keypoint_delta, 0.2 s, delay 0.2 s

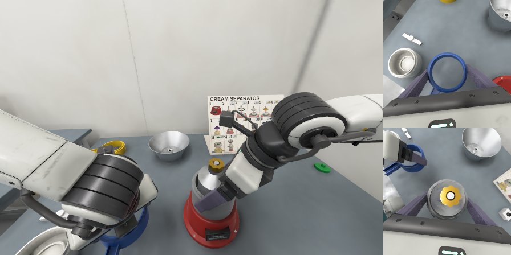R 59 303 231, -36 89 27, 60 0 80, 115. L -175 360 187, -31 89 34, 75 0 67, 115. Base. Camera 1208, 0 46 89, 100 0 0

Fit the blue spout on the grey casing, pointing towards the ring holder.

R500501500493501489508501510 L523422500531500487507500542 B500500500
